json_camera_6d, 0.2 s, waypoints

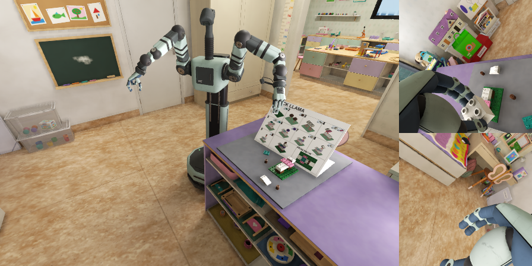R -417 -283 1219, 3 83 55, -100 3 0, 47, tips 13 9 104, 20 69 105, 5 69 105, -8 34 55. L 404 -126 1007, 2 83 55, 12 -55 83, 26, tips 13 -18 104, 20 -57 105, 6 -57 106, -8 -37 46. Base. Camera 752, -3 -84 -55
{"right": {"position": [-0.417, -0.283, 1.219], "rotation": [0.016, 0.552, -0.834, -1.000, 0.032, 0.001], "gripper": 0.047, "thumb": [0.013, 0.009, 0.104], "index": [0.020, 0.069, 0.105], "middle": [0.005, 0.069, 0.105], "ring": [-0.008, 0.034, 0.055]}, "left": {"position": [0.404, -0.126, 1.007], "rotation": [-0.993, -0.045, 0.109, 0.115, -0.552, 0.826], "gripper": 0.026, "thumb": [0.013, -0.018, 0.104], "index": [0.020, -0.057, 0.105], "middle": [0.006, -0.057, 0.106], "ring": [-0.008, -0.037, 0.046]}, "base": [0.000, 0.000, 0.000]}

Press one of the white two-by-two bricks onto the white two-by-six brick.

{"right": {"position": [-0.417, -0.283, 1.219], "rotation": [0.016, 0.552, -0.834, -0.999, 0.032, 0.001], "gripper": 0.047, "thumb": [0.013, 0.009, 0.104], "index": [0.020, 0.069, 0.105], "middle": [0.005, 0.069, 0.105], "ring": [-0.008, 0.034, 0.055]}, "left": {"position": [0.409, -0.081, 0.996], "rotation": [-1.000, 0.021, 0.016, 0.002, -0.545, 0.839], "gripper": 0.011, "thumb": [0.016, -0.045, 0.096], "index": [0.018, -0.045, 0.101], "middle": [0.005, -0.044, 0.100], "ring": [-0.008, -0.037, 0.046]}, "base": [0.000, 0.000, 0.000]}
